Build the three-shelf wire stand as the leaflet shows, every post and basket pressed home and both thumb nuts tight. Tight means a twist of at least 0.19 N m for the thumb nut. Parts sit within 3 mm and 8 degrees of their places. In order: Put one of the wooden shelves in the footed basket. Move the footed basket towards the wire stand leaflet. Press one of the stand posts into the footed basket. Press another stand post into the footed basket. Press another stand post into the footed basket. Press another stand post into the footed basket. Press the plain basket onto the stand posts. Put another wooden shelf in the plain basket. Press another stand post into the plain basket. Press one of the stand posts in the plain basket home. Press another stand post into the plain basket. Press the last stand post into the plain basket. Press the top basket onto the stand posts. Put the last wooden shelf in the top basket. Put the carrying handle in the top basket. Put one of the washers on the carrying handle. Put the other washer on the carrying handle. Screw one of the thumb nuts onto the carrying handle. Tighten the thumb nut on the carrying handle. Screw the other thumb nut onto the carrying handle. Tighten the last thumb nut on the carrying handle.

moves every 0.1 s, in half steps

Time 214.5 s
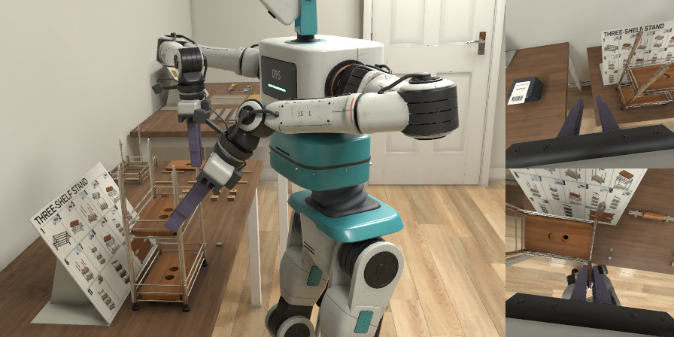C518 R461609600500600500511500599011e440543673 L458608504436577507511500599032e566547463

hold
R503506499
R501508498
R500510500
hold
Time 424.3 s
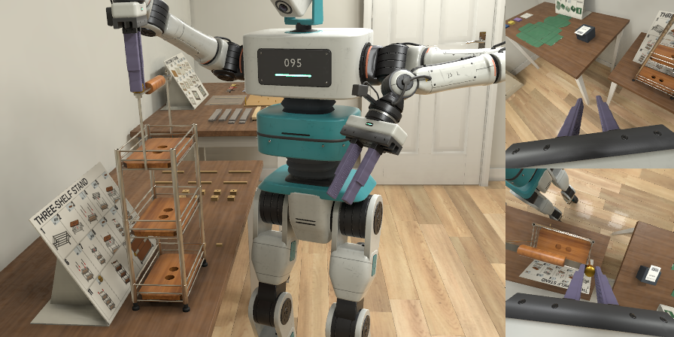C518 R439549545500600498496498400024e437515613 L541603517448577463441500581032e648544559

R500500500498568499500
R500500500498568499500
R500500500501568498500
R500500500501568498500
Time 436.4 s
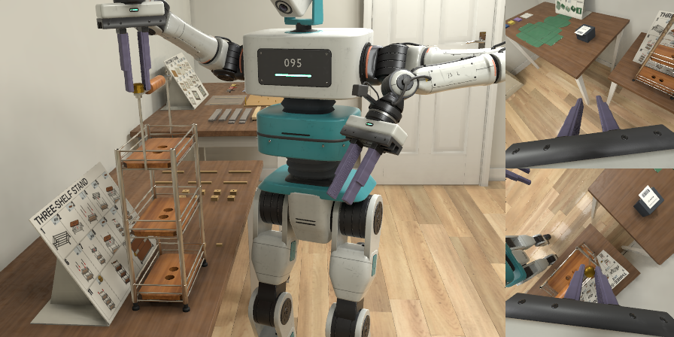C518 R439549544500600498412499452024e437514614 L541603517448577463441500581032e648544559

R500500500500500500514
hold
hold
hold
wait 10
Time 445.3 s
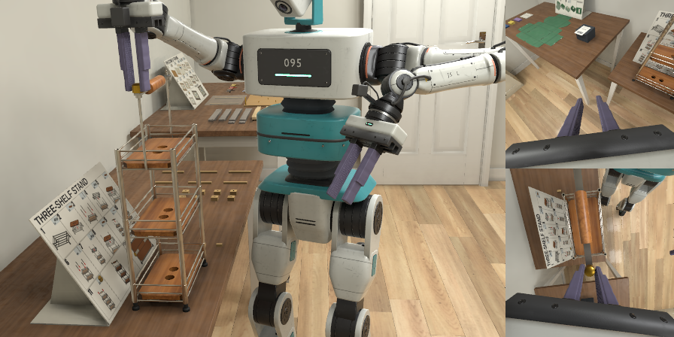C518 R439549545501600499590499456025e436516613 L541603517448577462441500581032e648544559

R502500501500580500500
R500500500500476500500
hold
hold
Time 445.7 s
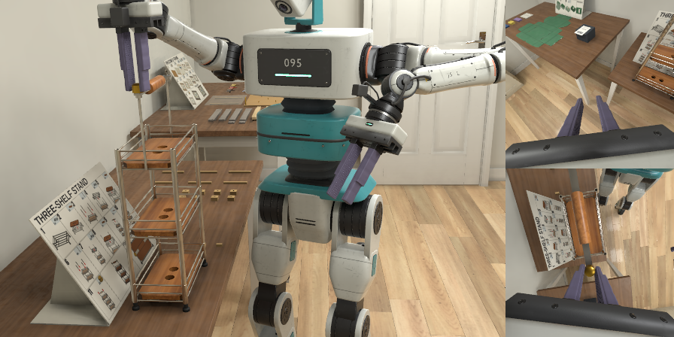C518 R439549545501600499591499459025e437516612 L541603517448577463441500581032e648544559

hold
hold
R500500500500500500514
hold
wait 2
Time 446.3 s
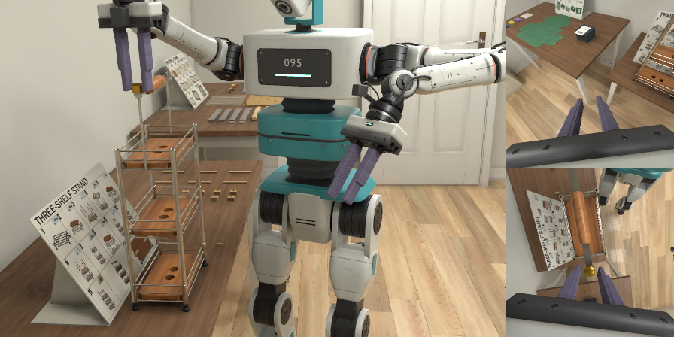C518 R439549545501600499591499459038e437516612 L541603517448577462441500581032e648544559

hold
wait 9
R500500500500490500500
R500500500500466500500
R500500500500448500500
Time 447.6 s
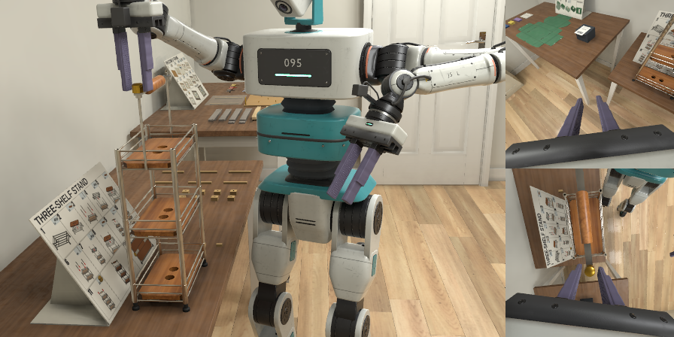C518 R439549545501600499595499469038e437516612 L541603517448577462441500581032e648544559

R500500500499440502500
R500500500499438502500
R499500502502438501500
R497500501502448501500
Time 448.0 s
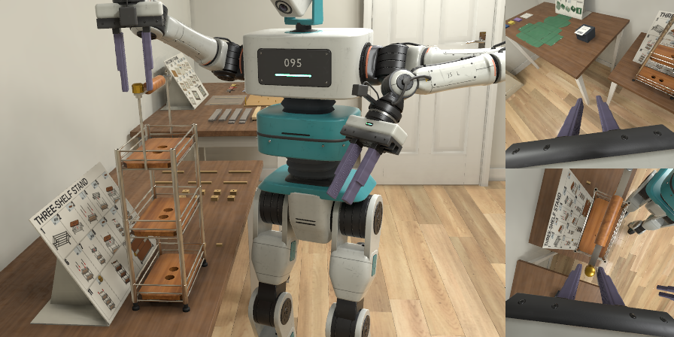C518 R439549545500600500599500515038e437516612 L541603517448577462441500581032e648544559

R500500500500472500500
hold
R500500500
hold
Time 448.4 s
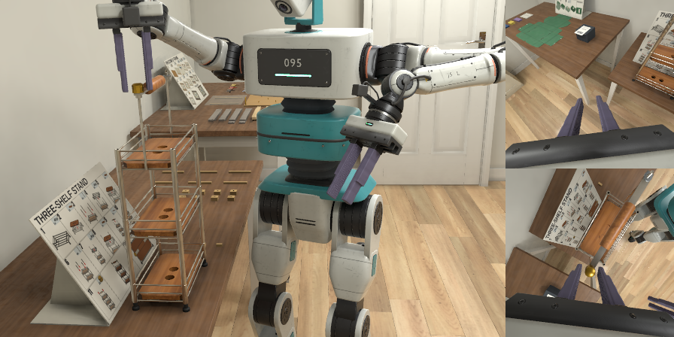C518 R439549545500600500596500527038e436516612 L541603517448577462441500581032e648544559

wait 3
R500500500500500500493
hold
hold
R500500500500500500493
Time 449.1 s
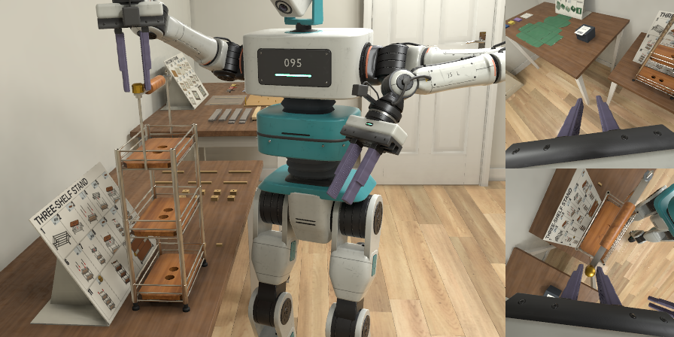C518 R439549545500600500596500527031e437516612 L541603517448577462441500581032e648544559

hold
R498500499500500500493
hold
R498500499500500500493
hold
hold
R500500500
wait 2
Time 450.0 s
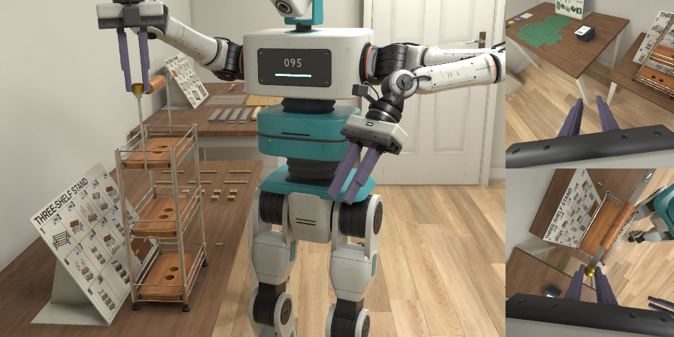C518 R439549545500600500596500527024e437516612 L541603517448577462441500581032e648544559

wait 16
R500500500500504500500
R500500500500512500500
R500500500500518500500
R500500500500522500500
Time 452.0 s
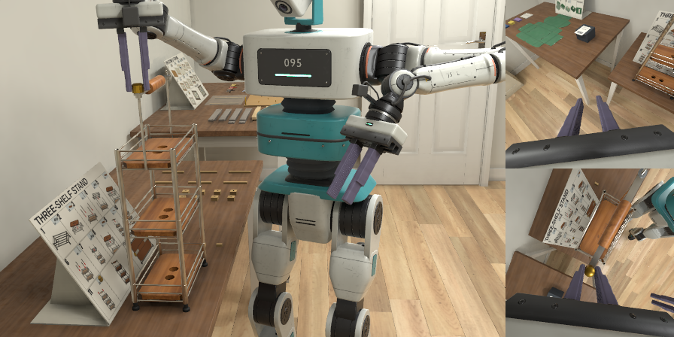C518 R439549545500600500598500520024e437516612 L541603517448577462441500581032e648544559

R500500500500524500500
R500500500500522500500
R500500500500520500500
R500500500500516500500
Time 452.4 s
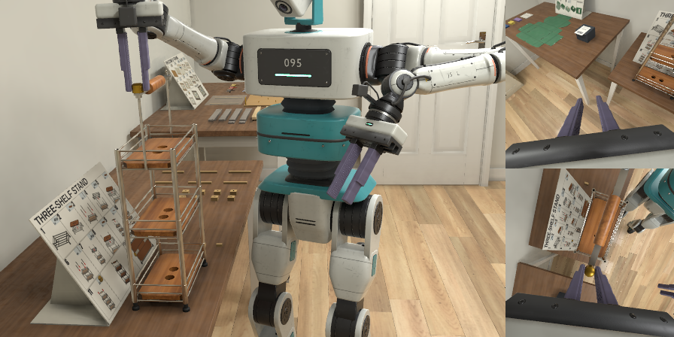C518 R439549545500600500600500505024e437516612 L541603517448577462441500581032e648544559

R500500500500510500500
R500500500500508500500
R500500500500508500500
R500500500500508500500
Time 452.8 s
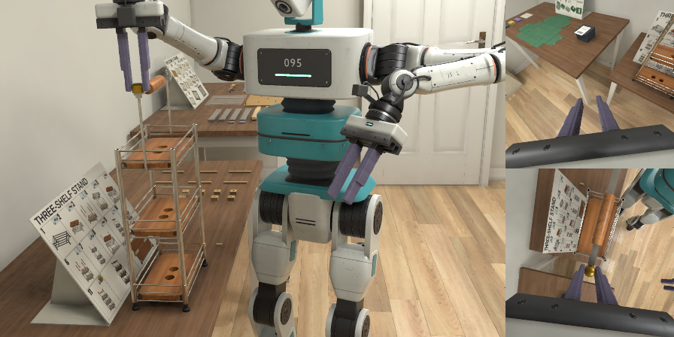C518 R439549545500600500600500498024e437516612 L541603517448577462441500581032e648544559

R500500500500508500500
R498500499500510500500
R498500499500510500500
R500500500500508500500
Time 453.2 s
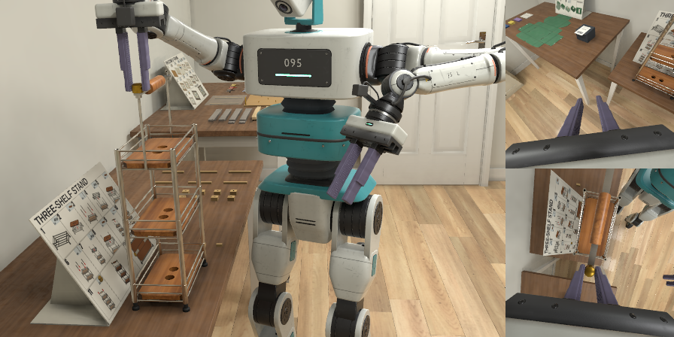C518 R439549545500600500600500493024e437516612 L541603517448577462441500581032e648544559

R500500500500508500500
R500500500500508500500
R500500500500508500500
R500500500500508500500
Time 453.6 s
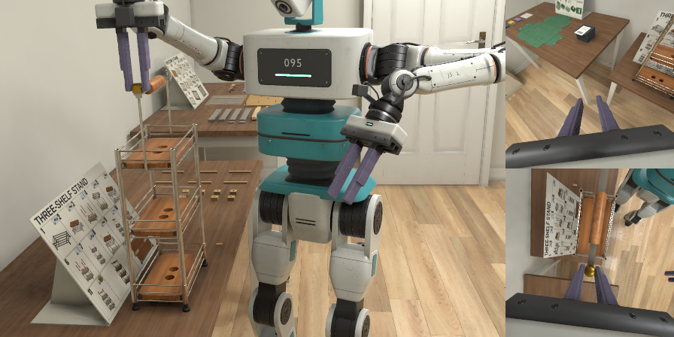C518 R439549545500600500599500488024e437516612 L541603517448577462441500581032e648544559

R500500500500508500500
R500500500500510500500
R500500500500510500500
R500500500500508500500
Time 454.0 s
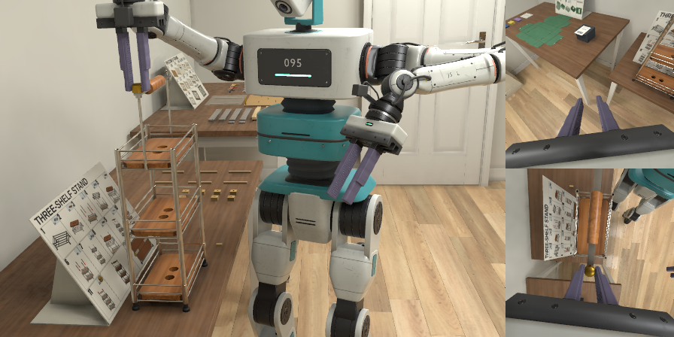C518 R439549545500600500598500482024e437516612 L541603517448577462441500581032e648544559

R500500500500510500500
R500500500500516500500
R498500499500522500500
R499500497498522499500
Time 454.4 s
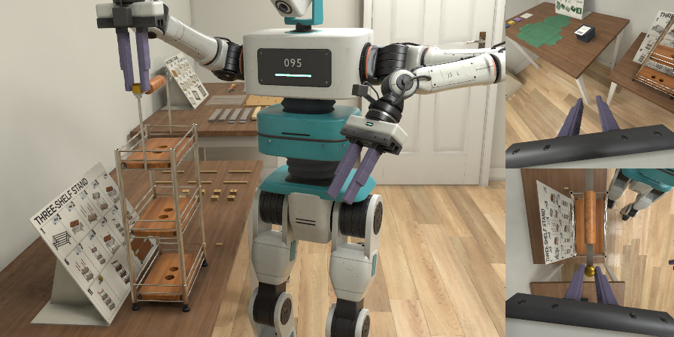C518 R439549545500600500596500472024e437516612 L541603517448577462441500581032e648544559

R501500498498522499500
R500500500500524500500
R500500500500524500500
R500500500500522500500
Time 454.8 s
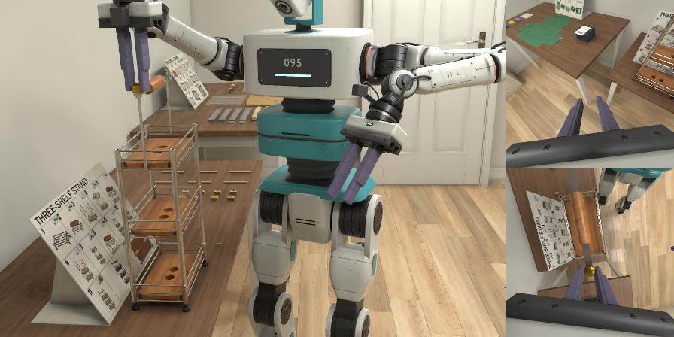C518 R439549545500600499590499456024e437516613 L541603517448577462441500581032e648544559

R500500500501522498500
R500500500501524498500
R500500500500524500500
R500500500500522500500
